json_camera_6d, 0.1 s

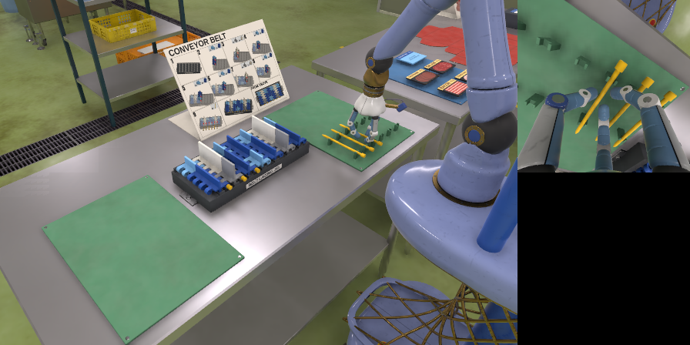R 335 -117 1265, 1 78 63, -72 44 -53, 23, tips 0 -19 146, 17 10 146, -17 10 146. Base. Camera 725, 0 -78 -62
{"arm": {"position": [0.335, -0.117, 1.265], "rotation": [0.691, 0.452, -0.564, -0.723, 0.438, -0.534], "gripper": 0.023, "thumb": [0.000, -0.019, 0.146], "index": [0.017, 0.010, 0.146], "middle": [-0.017, 0.010, 0.146]}, "base": [0.000, 0.000, 0.000]}

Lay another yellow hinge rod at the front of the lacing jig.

{"arm": {"position": [0.334, -0.117, 1.265], "rotation": [0.691, 0.452, -0.564, -0.723, 0.438, -0.534], "gripper": 0.017, "thumb": [0.000, -0.015, 0.146], "index": [0.013, 0.008, 0.146], "middle": [-0.014, 0.008, 0.146]}, "base": [0.000, 0.000, 0.000]}
